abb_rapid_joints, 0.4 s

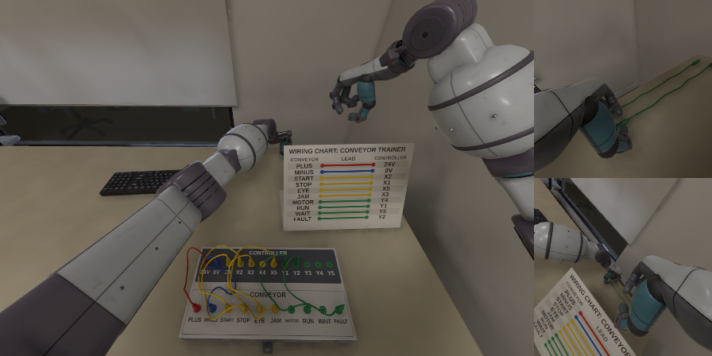R joints 86 45 -32 109 64 -92 16, 751 -228 353, 0 0 -100, 89 45 1, 12, tips 24 35 133, 26 81 135, 9 54 93. L joints 93 -2 -54 28 62 -43 8, 1008 -112 7, -10 -33 -94, -96 27 0, 12, tips 24 -35 133, 26 -81 135, 9 -55 93. Torso joints 416. Base. Head 0 45. Camera 225 0 630, 71 0 -71, 0 -100 0
T_ROB_R: MoveAbsJ [86.1,44.9,-31.6,108.8,63.5,-92.0,16.0], vmax, fine, tool0;
T_ROB_R: g_MoveTo 12.2;
T_ROB_R: Set_thumb [24.0,35.1,133.1];
T_ROB_R: Set_index [26.0,81.1,135.1];
T_ROB_R: Set_middle [8.6,54.3,92.7];
T_ROB_L: MoveAbsJ [93.4,-1.9,-54.1,27.8,62.2,-43.5,7.8], vmax, fine, tool0;
T_ROB_L: g_MoveTo 12.2;
T_ROB_L: Set_thumb [24.2,-35.3,133.2];
T_ROB_L: Set_index [25.8,-81.0,135.1];
T_ROB_L: Set_middle [8.8,-54.8,92.6];
Set_torso [416.0];
Set_base [0.0,0.0,0.0];
Set_head [-0.1,45.1];

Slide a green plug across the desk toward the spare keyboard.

T_ROB_R: Set_thumb [24.1,34.4,132.9];
T_ROB_R: Set_index [26.8,81.5,135.3];
T_ROB_R: Set_middle [8.6,54.3,92.8];
T_ROB_L: MoveAbsJ [93.7,-2.4,-54.7,26.4,63.5,-43.3,7.0], vmax, fine, tool0;
T_ROB_L: g_MoveTo 12.0;
T_ROB_L: Set_thumb [24.1,-34.9,133.1];
T_ROB_L: Set_index [25.3,-81.2,135.4];
T_ROB_L: Set_middle [8.8,-54.8,92.7];
Set_base [-0.2,0.0,0.0];
